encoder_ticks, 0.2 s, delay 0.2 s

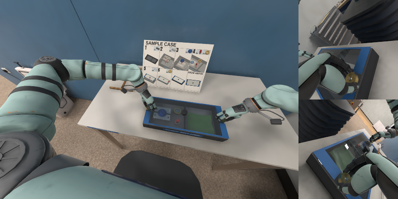R joints 77 80 -94 98 154 -64 -74, 416 -284 921, 0 0 -100, -21 98 0, 22, tips 13 20 104, 18 55 105, 3 56 105. L joints 78 57 -85 102 139 -64 -56, 400 107 922, 0 -1 -100, 47 88 -1, 22, tips 13 -22 105, 18 -57 105, 3 -57 105. Torso joints 281. Base. Head 14 49. Camera 114 18 1401, 57 16 -80, 25 -97 -2
2920,2955,982,3167,3800,1315,1201,22,13,20,104,18,55,105,3,56,105,2931,2695,1082,3208,3630,1316,1408,22,13,-22,105,18,-57,105,3,-57,105,281,0,0,2048,2211,2602

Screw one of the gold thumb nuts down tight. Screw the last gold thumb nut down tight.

2933,3011,941,3249,3721,1511,1312,7,15,39,99,17,45,101,4,51,103,2950,2635,1081,3133,3718,1149,1287,7,14,-42,98,17,-48,102,4,-50,103,281,0,0,2048,2210,2602
